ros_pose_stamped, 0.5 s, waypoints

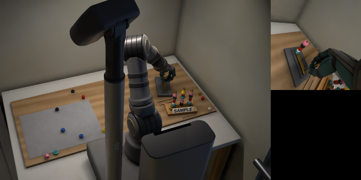R 405 -274 97, 0 0 -100, 12 -99 0, 14, tips 13 25 104, 20 52 105, 5 52 104. Base. Camera -686 390 1160, 67 -31 -67, -38 -92 5
pose: {position: {x: 0.4053, y: -0.2744, z: 0.0973}, orientation: {x: 0.998, y: 0.058, z: -0.001, w: 0.001}}
gripper: {position: 0.0142}
thumb: {thumb_x: 0.0128, thumb_y: 0.0253, thumb_z: 0.1044}
index: {index_x: 0.0197, index_y: 0.0524, index_z: 0.1051}
middle: {middle_x: 0.0051, middle_y: 0.0518, middle_z: 0.1042}
base: {forward: 0.0000, left: 0.0000, turn_left: 0.000}

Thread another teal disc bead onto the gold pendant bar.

pose: {position: {x: 0.4059, y: -0.2732, z: 0.0684}, orientation: {x: 0.998, y: 0.058, z: 0.000, w: 0.001}}
gripper: {position: 0.0000}
thumb: {thumb_x: 0.0137, thumb_y: 0.0284, thumb_z: 0.1038}
index: {index_x: 0.0196, index_y: 0.0500, index_z: 0.1044}
middle: {middle_x: 0.0051, middle_y: 0.0517, middle_z: 0.1041}
base: {forward: 0.0002, left: 0.0000, turn_left: 0.000}
